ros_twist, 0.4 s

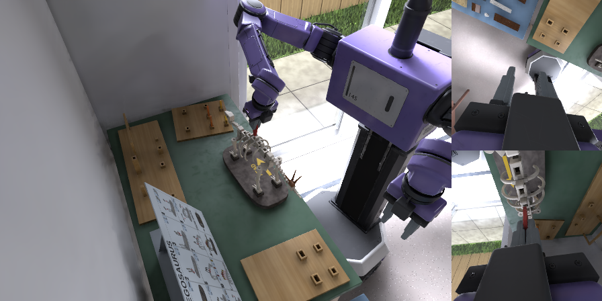R 426 -207 1050, -5 -31 -95, 99 -14 0, 6. L 459 319 1150, 0 0 -100, 0 -100 0, 40. Base. Camera 967 418 1822, -38 -56 -74, -80 59 -4

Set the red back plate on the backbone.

right_twist: {linear: {x: 0.000, y: -0.001, z: -0.005}, angular: {x: 0.00, y: 0.00, z: 0.00}}
right_gripper: {position: 0.002}
left_twist: {linear: {x: 0.000, y: 0.000, z: 0.000}, angular: {x: 0.00, y: 0.00, z: 0.00}}
left_gripper: {position: 0.040}
cmd_vel: {linear: {x: 0.000, y: 0.000}, angular: {z: 0.000}}
